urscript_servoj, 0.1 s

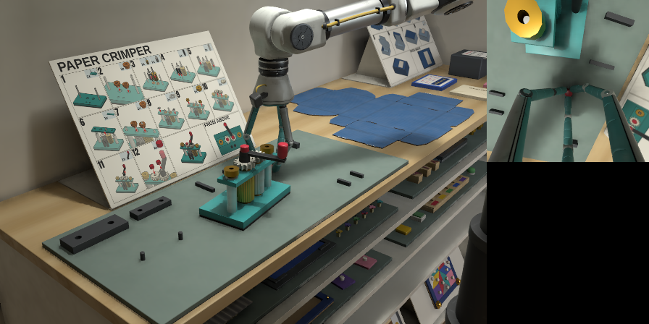R joints 58 34 -87 102 60 -81 83, 517 -96 22, 0 0 -100, 97 -22 0, 10, tips 0 -9 198, 10 6 199, -12 8 199. Torso joints 503. Base. Camera -152 692 485, 63 -66 -40, -72 -69 -1
servoj([1.0130, 0.5882, -1.5236, 1.7865, 1.0540, -1.4207, 1.4545])
rq_move(240)
set_thumb([0.000, -0.009, 0.198])
set_index([0.010, 0.006, 0.199])
set_middle([-0.012, 0.008, 0.199])
set_torso([0.503])
set_base([0.000, 0.000, 0.0000])

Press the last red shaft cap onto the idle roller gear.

servoj([1.0435, 0.5979, -1.5021, 1.8346, 1.0854, -1.4671, 1.4747])
rq_move(255)
set_thumb([0.000, -0.002, 0.197])
set_index([-0.002, 0.001, 0.195])
set_middle([0.000, 0.001, 0.194])
set_base([0.000, 0.000, -0.0001])
